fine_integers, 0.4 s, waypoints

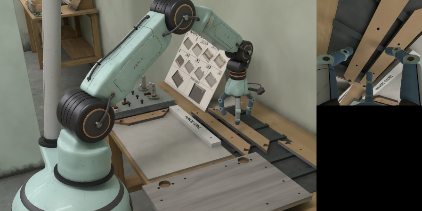R 557 156 54, 0 0 -100, -100 2 0, 85, tips 0 -51 147, 44 25 146, -43 25 146. Base. Camera -208 -932 699, 35 84 -41, 91 -41 -5
55741,15553,5409,21965,-22452,-36,8546,0,-5126,14663,4383,2535,14627,-4345,2534,14640,0,0,0

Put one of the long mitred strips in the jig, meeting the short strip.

55845,14024,1896,22064,-22356,-36,8546,0,-5196,14654,4400,2497,14629,-4373,2559,14642,-7,13,0
